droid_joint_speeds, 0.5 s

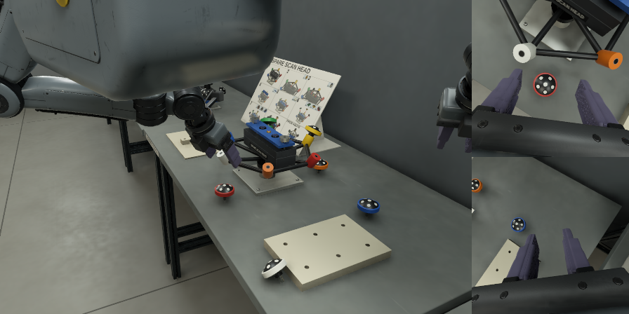R joints 78 56 -94 116 -46 -28 -70, 530 -185 266, 51 26 -82, 45 -89 0, 36. L joints -32 38 -18 132 11 -64 -142, 335 272 136, 53 8 -84, 14 -99 0, 78. Torso joints 560. Base. Camera -193 -383 531, 59 68 -43, 75 -66 0

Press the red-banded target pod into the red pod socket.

[0.00, 0.00, 0.00, 0.00, 0.00, 0.00, 0.00, 0.62, -0.01, 0.03, -0.12, -0.14, 0.15, 0.17, -0.04, 0.17, 0.000, 0.000, 0.000, 0.000]
